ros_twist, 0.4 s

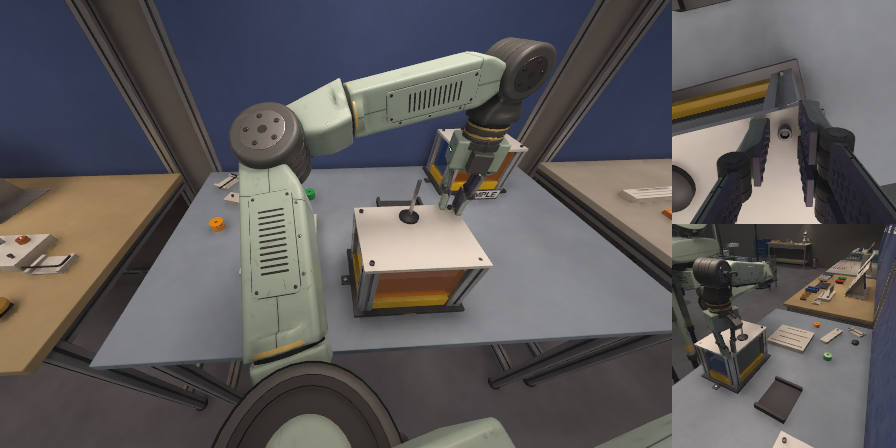R 539 -371 186, 0 0 -100, -46 -89 0, 19. Base. Camera 235 -22 500, 69 -19 -70, -27 -96 0

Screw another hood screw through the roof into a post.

twist: {linear: {x: -0.001, y: 0.001, z: 0.000}, angular: {x: 0.00, y: 0.00, z: 2.25}}
gripper: {position: 0.019}
cmd_vel: {linear: {x: 0.000, y: 0.000}, angular: {z: 0.000}}
